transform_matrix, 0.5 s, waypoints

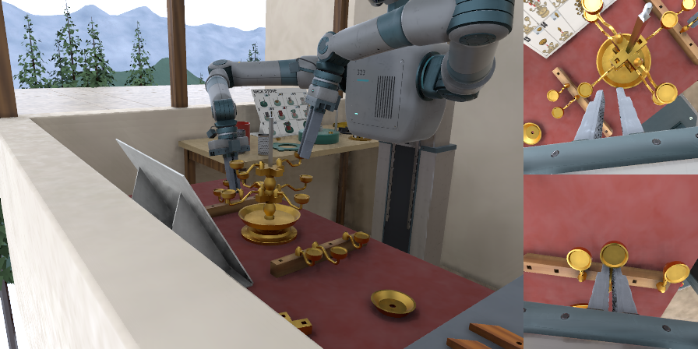R 494 -238 58, 0 26 -97, -100 0 0, 6. L 490 85 241, 21 -13 -97, -52 -85 0, 22. Base. Camera 1183 852 463, -57 -78 -26, -81 59 1
right matrix: -0.003 -1.000 0.002 0.494 -0.966 0.003 0.259 -0.238 -0.259 -0.001 -0.966 0.058; gripper: 0.006
left matrix: 0.827 -0.520 0.215 0.490 -0.504 -0.854 -0.131 0.085 0.251 0.000 -0.968 0.241; gripper: 0.022
base: 0.000 0.000 0.000

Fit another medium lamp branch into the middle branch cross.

right matrix: -0.003 -1.000 0.002 0.507 -0.966 0.003 0.259 -0.189 -0.259 -0.001 -0.966 0.169; gripper: 0.000
left matrix: 0.500 -0.856 0.132 0.517 -0.827 -0.517 -0.223 0.158 0.259 0.002 -0.966 0.199
